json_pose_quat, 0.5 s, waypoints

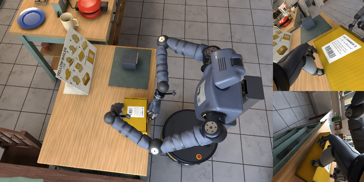R 404 51 923, 50 3 -87, -16 98 -6, 70, tips 16 5 124, 24 89 125, 7 90 125, -10 40 66, -22 39 59. L 587 81 931, -17 -1 -99, -6 100 0, 47, tips 14 -5 125, 13 -89 125, 6 -44 74, -10 -40 66, -21 -39 60. Base. Camera 398 551 2304, 8 -42 -90, -99 -12 -3
{"right": {"position": [0.404, 0.051, 0.923], "rotation": [0.259, -0.086, 0.962, -0.008], "gripper": 0.070, "thumb": [0.016, 0.005, 0.124], "index": [0.024, 0.089, 0.125], "middle": [0.007, 0.090, 0.125], "ring": [-0.010, 0.040, 0.066], "little": [-0.022, 0.039, 0.059]}, "left": {"position": [0.587, 0.081, 0.931], "rotation": [0.085, 0.028, -0.996, 0.003], "gripper": 0.047, "thumb": [0.014, -0.005, 0.125], "index": [0.013, -0.089, 0.125], "middle": [0.006, -0.044, 0.074], "ring": [-0.010, -0.040, 0.066], "little": [-0.021, -0.039, 0.060]}, "base": [0.000, 0.000, 0.000]}

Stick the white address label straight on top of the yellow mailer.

{"right": {"position": [0.405, 0.051, 0.924], "thumb": [0.014, 0.004, 0.125], "middle": [0.007, 0.089, 0.126], "little": [-0.021, 0.039, 0.059]}, "left": {"position": [0.583, 0.080, 0.930], "rotation": [0.088, 0.026, -0.996, 0.003], "gripper": 0.029, "thumb": [0.016, -0.015, 0.125], "index": [0.016, -0.079, 0.126], "middle": [0.006, -0.044, 0.069], "ring": [-0.010, -0.040, 0.061], "little": [-0.020, -0.040, 0.055]}}
